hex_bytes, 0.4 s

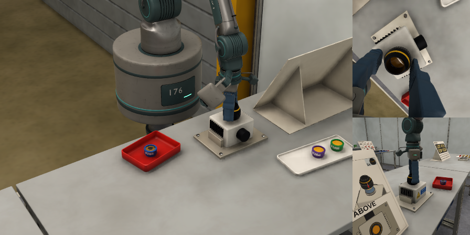R 153 975 1519, 0 100 0, -24 0 -97, 65. Base. Camera 1082, -1 54 84, 100 1 0

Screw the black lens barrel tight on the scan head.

83B7E27F57E77FE804530800800800
